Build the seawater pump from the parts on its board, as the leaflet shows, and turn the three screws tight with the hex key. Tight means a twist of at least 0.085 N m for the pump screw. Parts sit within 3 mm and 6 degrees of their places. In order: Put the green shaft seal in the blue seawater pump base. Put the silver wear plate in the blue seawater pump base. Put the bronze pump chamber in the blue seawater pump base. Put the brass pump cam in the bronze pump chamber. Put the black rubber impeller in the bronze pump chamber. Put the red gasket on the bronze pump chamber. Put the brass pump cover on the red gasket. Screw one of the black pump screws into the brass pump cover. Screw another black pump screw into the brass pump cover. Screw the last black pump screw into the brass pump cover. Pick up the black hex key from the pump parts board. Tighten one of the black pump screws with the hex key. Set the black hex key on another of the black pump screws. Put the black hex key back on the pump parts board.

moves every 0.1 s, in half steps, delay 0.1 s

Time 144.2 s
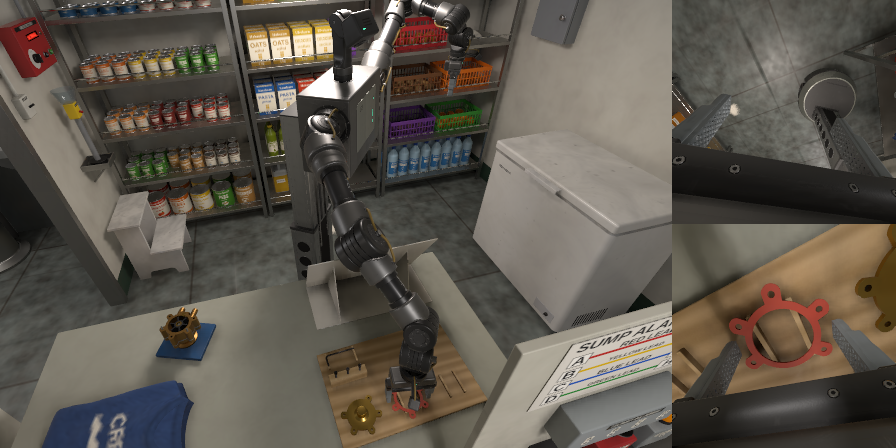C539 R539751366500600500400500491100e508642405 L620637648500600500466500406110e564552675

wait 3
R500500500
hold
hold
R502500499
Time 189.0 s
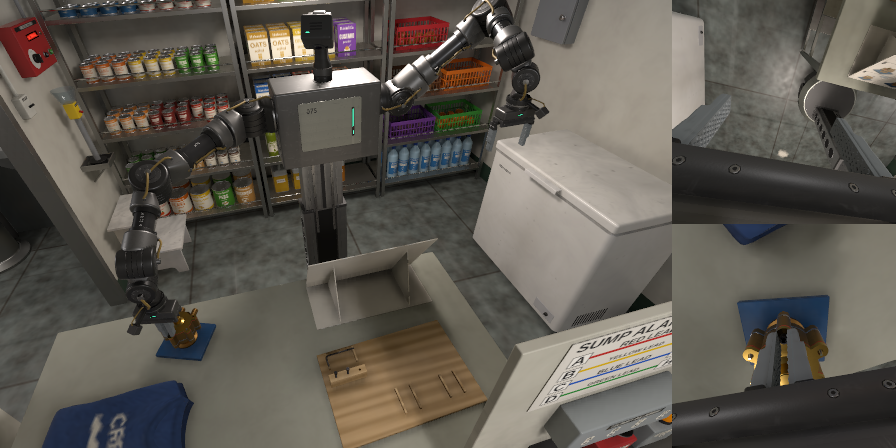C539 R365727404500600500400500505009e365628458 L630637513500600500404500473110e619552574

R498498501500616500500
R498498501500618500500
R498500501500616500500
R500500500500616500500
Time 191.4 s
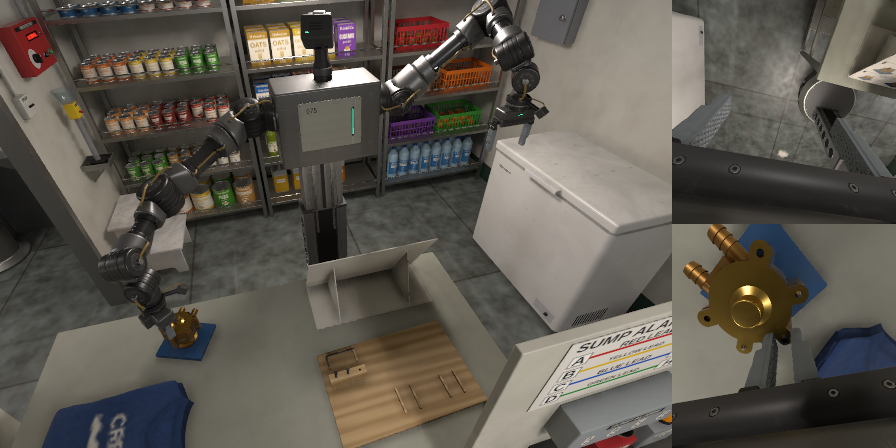C539 R365727404500600500590500456016e366641461 L630637513500600500404500473110e619552574

R500500500501380502500e498480496
R500500500501380502500
R500498500500380500500
R500500500500382500500
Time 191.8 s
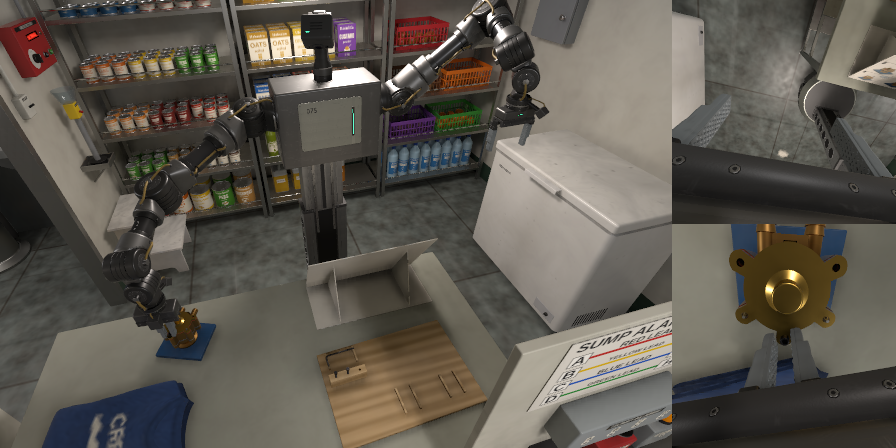C539 R365727404500600500596500527016e366638460 L630637513500600500404500473110e619552574

R500500500500380500500
R500500500500380500500
R500498500500380500500
R500498500500380500500
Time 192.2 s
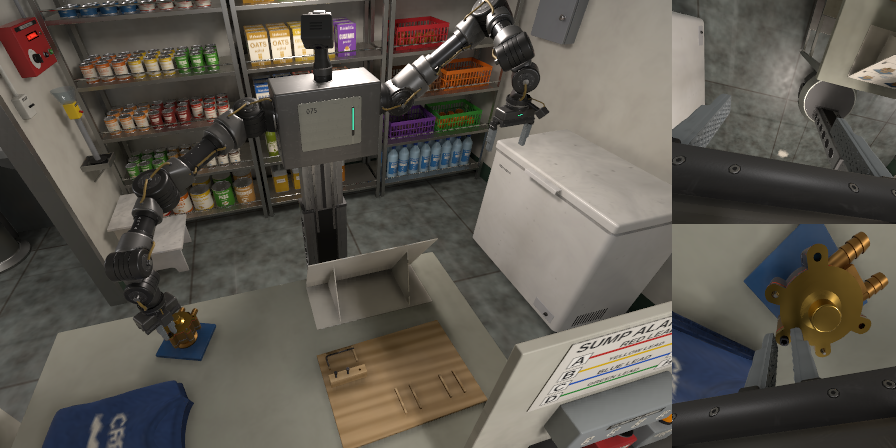C539 R365727404500600500535500594016e365635460 L630637513500600500404500473110e619552574

R500500500501382502500
R500500500500382500500
R500500500500382500500
R500498500500380500500
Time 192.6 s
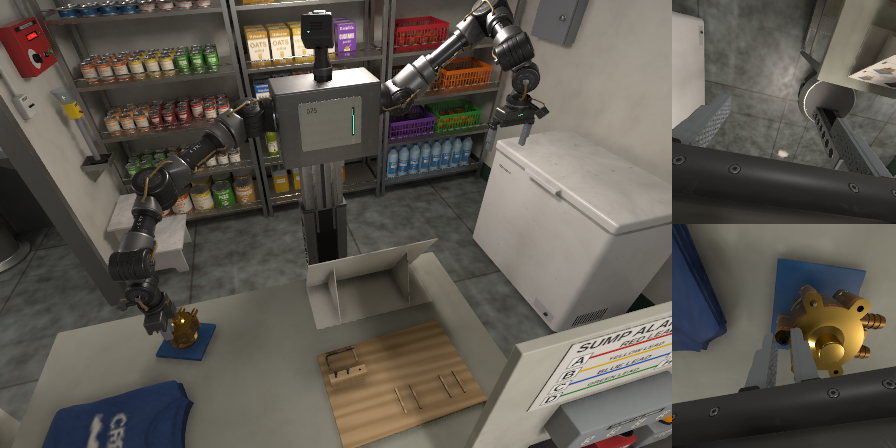C539 R365727404500600500465500594016e365634459 L630637513500600500404500473110e619552574

R500500500500380500500
R500500500500382500500e501478497
R500500500500382500500
R500498500500380500500
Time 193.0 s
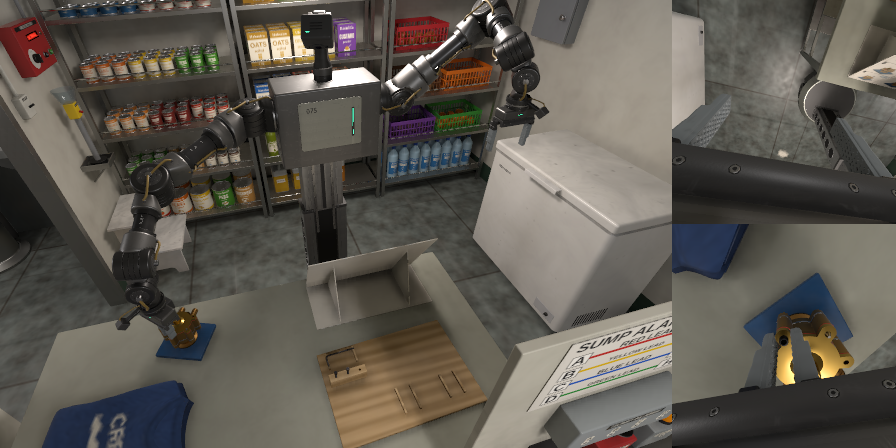C539 R365727404500600500404500528016e366629458 L630637513500600500404500473110e619552574

R500500500500382500500
R500500500500380500500
R500500500500382500500
R501500502500382500500
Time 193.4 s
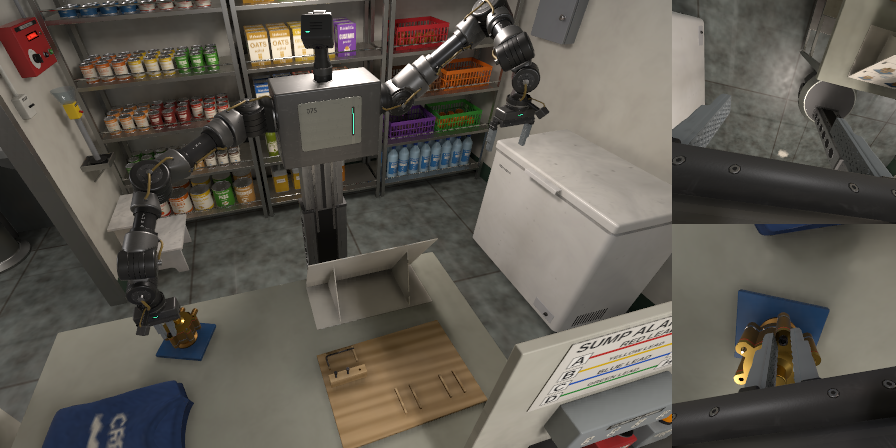C539 R365727404500600500409500458016e366627457 L630637513500600500404500473110e619552574

R500498500500380500500
R500500500500380500492
R500500500500380500500
R500500500500392500500
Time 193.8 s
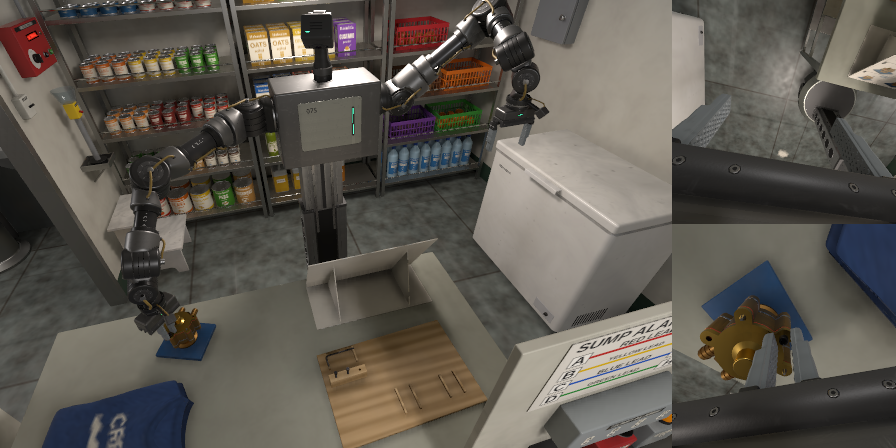C539 R365727404500600500480500402012e367623456 L630637513500600500404500473110e619552574

R501498502500432500500
hold
hold
R500498500500500500497
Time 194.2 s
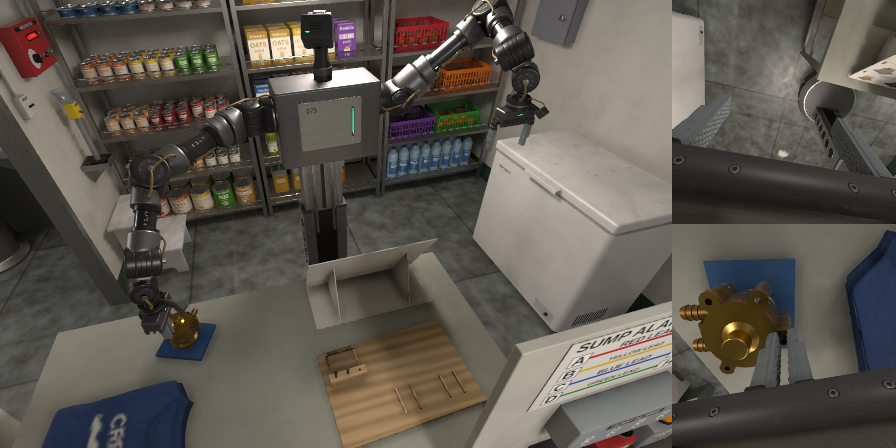C539 R365727404500600500510500400009e367621456 L630637513500600500404500473110e619552574

hold
hold
hold
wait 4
R500498500500546500500
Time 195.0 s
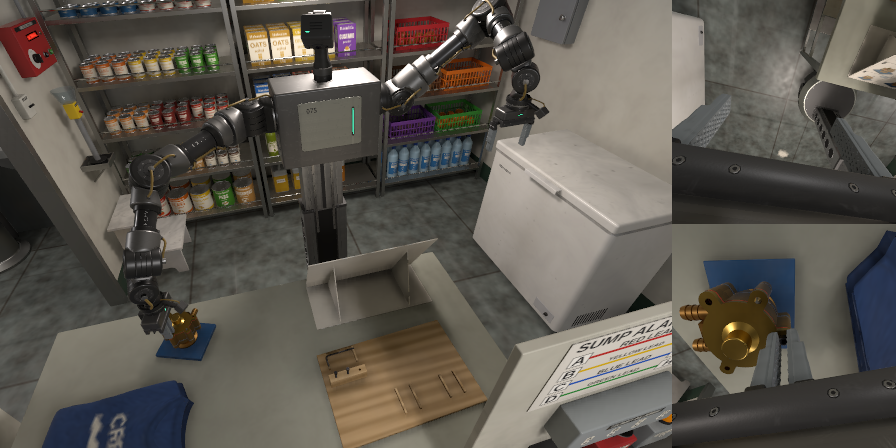C539 R365727404500600500510500400009e367621456 L630637513500600500404500473110e619552574

R500498500500590500500
R500498500500616500500
R500498500500618500500
R500498500498618501500
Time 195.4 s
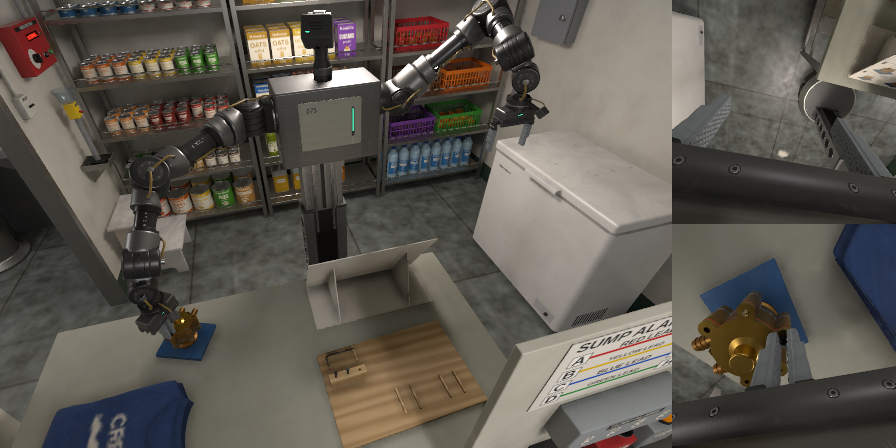C539 R365727404500600500462500407009e367624456 L630637513500600500404500473110e619552574

R500498500498618501500
R500498500497618499500
R500498500499618498500
R500498500500616500500
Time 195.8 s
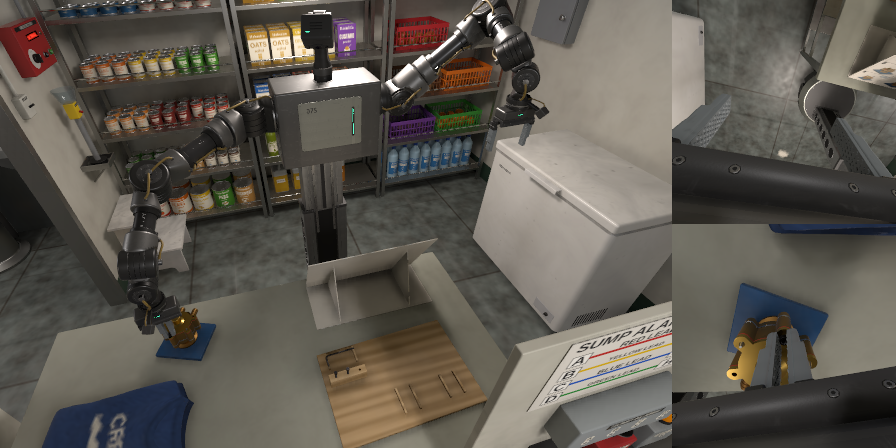C539 R365727404499600500407499464009e366627458 L630637513500600500404500473110e619552574

R500498500500616500500
R500496500498616501500
R499496498498618501500
R499498498500618500500
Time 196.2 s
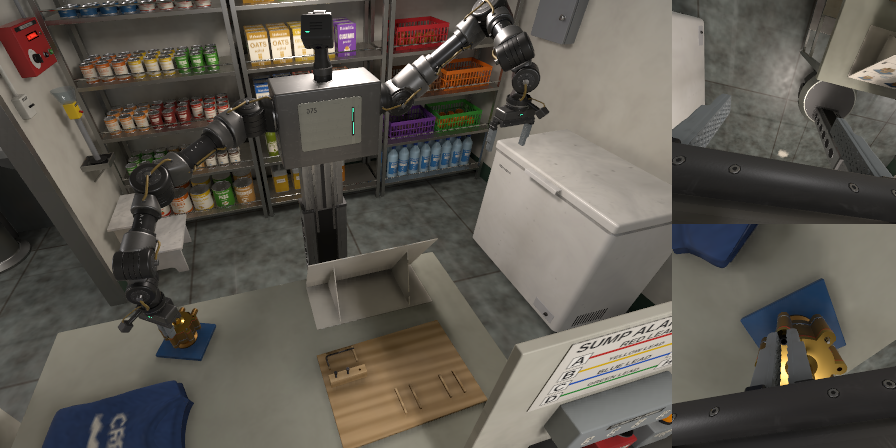C539 R365727404500600500409500542009e365631459 L630637513500600500404500473110e619552574

R500498500499616498500
R500498500500616500500
R500498500500616500500
R498498501500618500500
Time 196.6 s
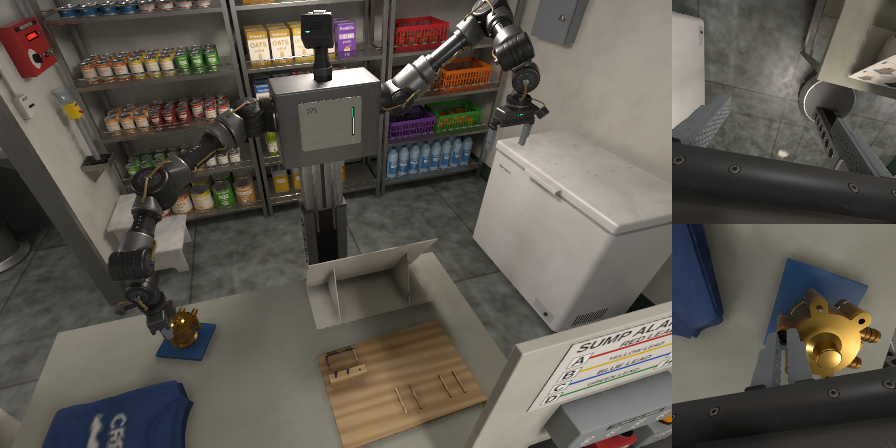C539 R365727404500600500468500595009e365634459 L630637513500600500404500473110e619552574

R500498500498618501500
R500498500498618501500
R500498500500616500500
R500498500499616498500
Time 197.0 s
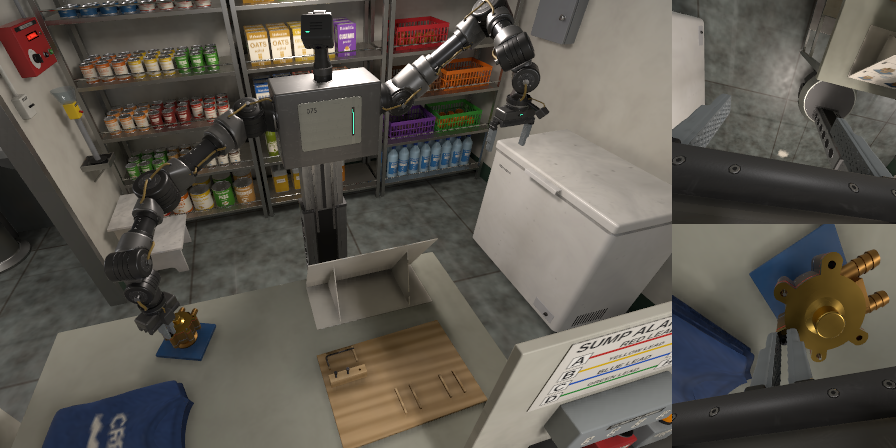C539 R365727404500600500556501583009e366638460 L630637513500600500404500473110e619552574

R500498500500618500500
R500498500500618500500
R498498501500618500500
R500498500497616499500e494504502
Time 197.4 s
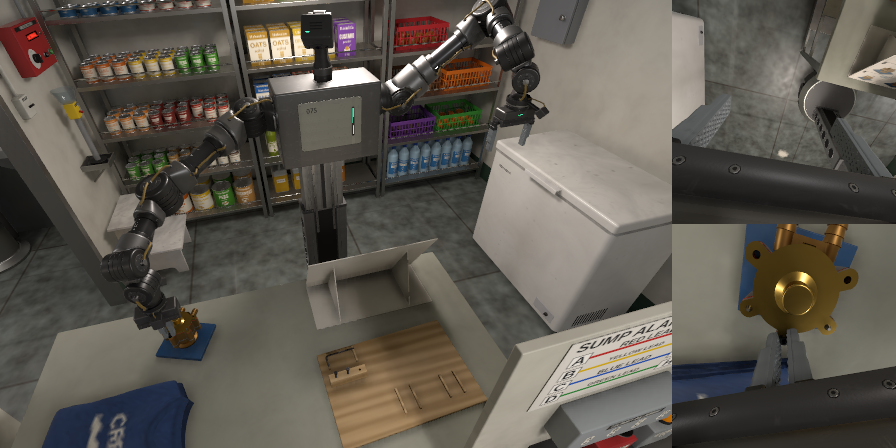C539 R365727404500600500596500527009e366640461 L630637513500600500404500473110e619552574

R498498501498616501500
R498498501500616500500
R498498501500612500507
R500498500500574500500
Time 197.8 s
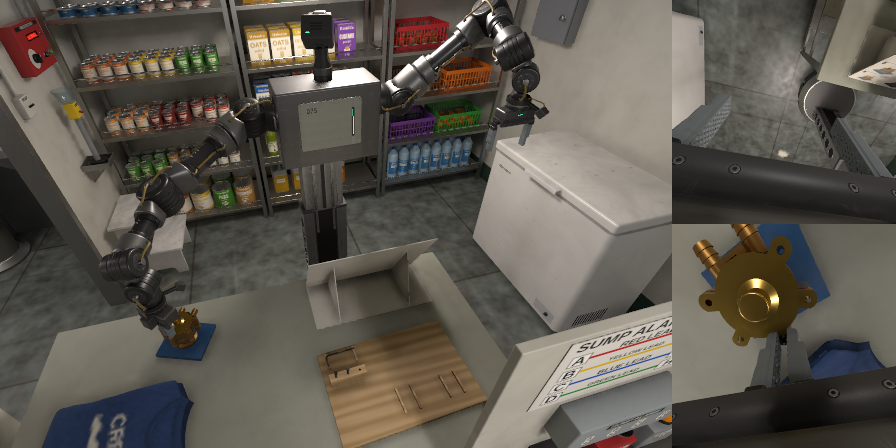C539 R365727404500600500586500449009e366641461 L630637513500600500404500473110e619552574

R500498500500524500500
R502500499499458498500
R500500500500410500500
R500500500500386500500
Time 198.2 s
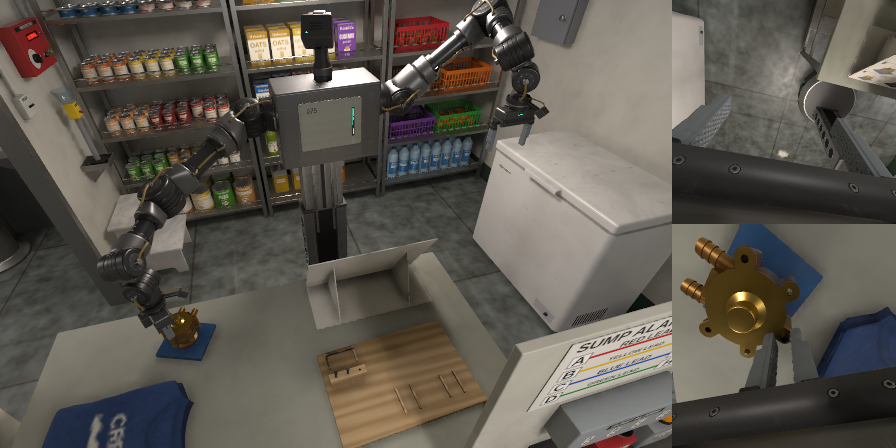C539 R365727404500600500573500432016e367642461 L630637513500600500404500473110e619552574

R500500500500380500500
R500500500500380500500
R500500500500380500500
R500498500500380500500
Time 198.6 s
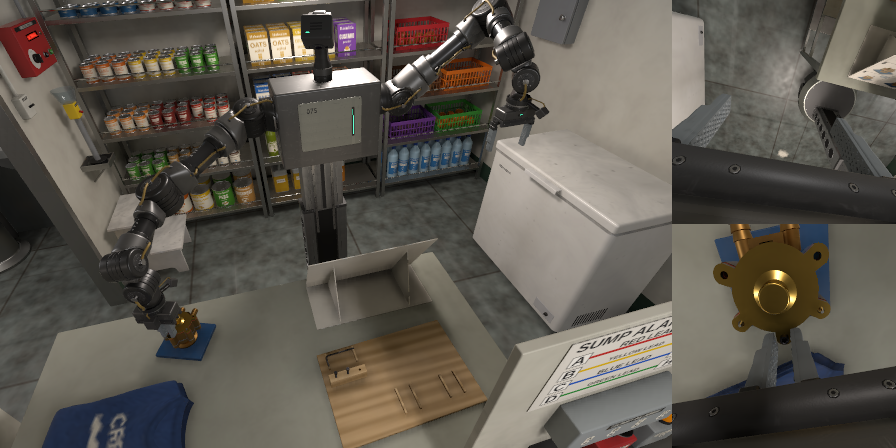C539 R365727404500600500599500516016e366639460 L630637513500600500404500473110e619552574

R500500500500382500500
R500500500500380500500
R500500500500378500500
R500498500500380500500
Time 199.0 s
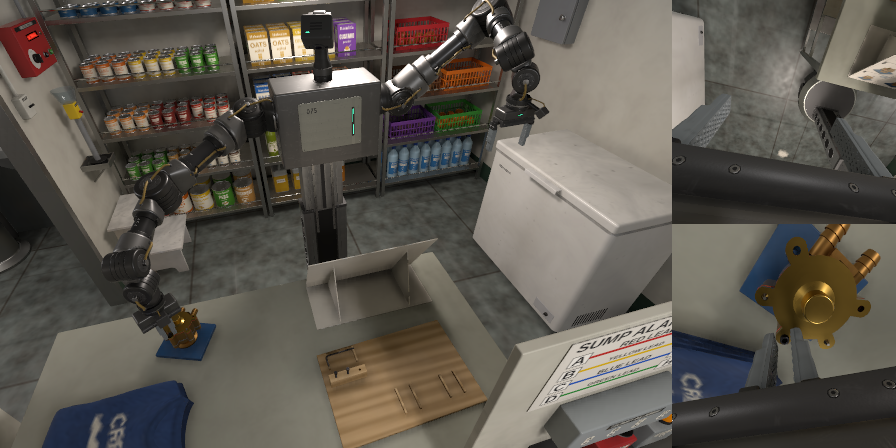C539 R365727404500600500555500583016e366637460 L630637513500600500404500473110e619552574

R501500502500380500500e497480497
R500500500498382501500
R500498500498380501500
R500498500500380500500
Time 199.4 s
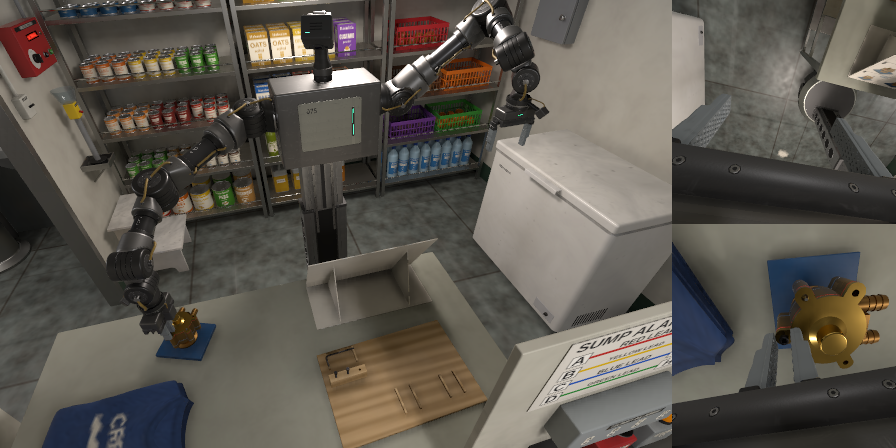C539 R365727404500600500486500599016e365634459 L630637513500600500404500473110e619552574

R500500500500380500500
R500500500500380500500
R498500501500382500500
R500498500500382500500
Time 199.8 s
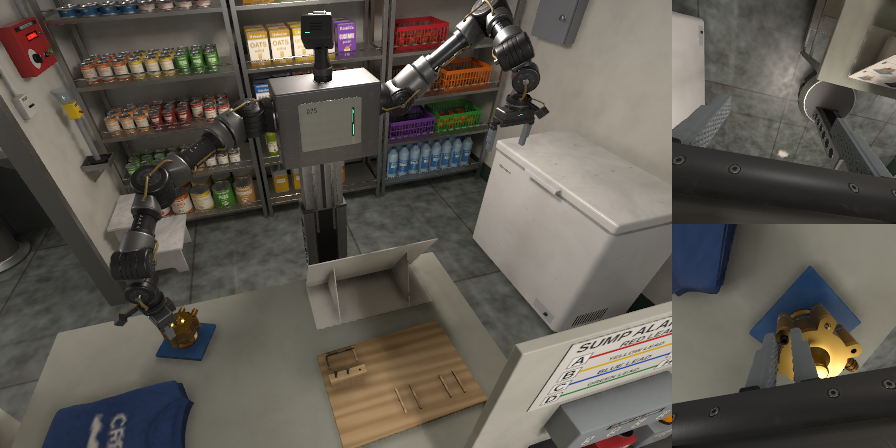C539 R365727404500600500417500556016e365632459 L630637513500600500404500473110e619552574

R500500500500380500500
R500500500498380501500
R500500500498380501500
R500498500500382500500
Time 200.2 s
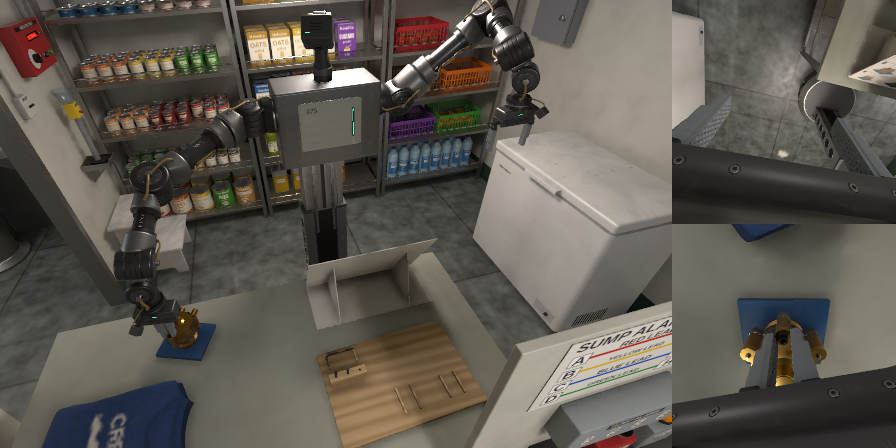C539 R365727404500600500403500477016e366629458 L630637513500600500404500473110e619552574

R500498500500380500500
R500500500500380500500e507476491
R500500500500382500492
R500500500500380500500
